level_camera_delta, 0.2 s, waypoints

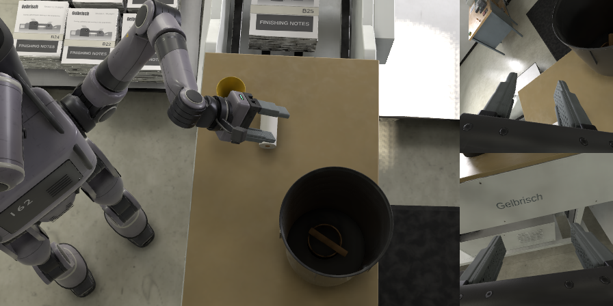R -673 1666 134, 87 48 -11, -12 0 -99, 94. L 34 1396 540, 82 56 4, -45 69 -56, 55. Camera 2827, -4 94 32, 100 4 0

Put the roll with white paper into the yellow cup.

R500500500 L477515532519499508500
